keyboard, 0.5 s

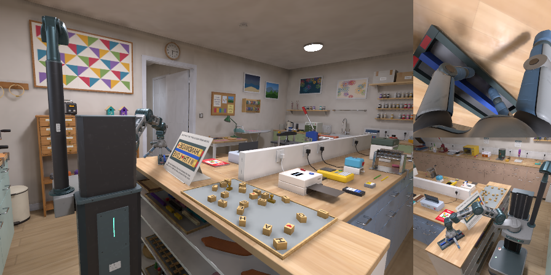R -368 393 1650, 0 100 0, -24 0 97, 49, tips 0 -34 157, 124 0 138, 0 34 157, -124 0 138. Base. Camera 417, 0 13 99, 100 -3 0

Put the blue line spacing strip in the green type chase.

> a24 s5 B 0 0 -0.1
